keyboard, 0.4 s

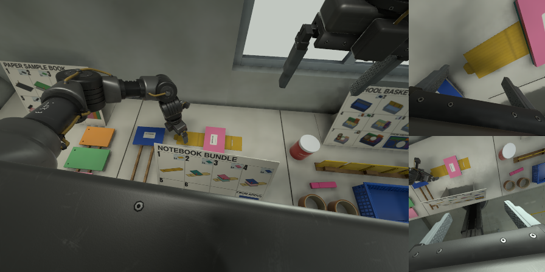R 198 210 214, 0 100 0, 99 0 -15, 110. L -128 722 402, 1 100 0, 64 0 -77, 110. Base. Head 9 62. Camera 783, 0 88 47, 100 0 0

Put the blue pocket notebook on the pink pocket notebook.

L> a61 r2 w5 e15
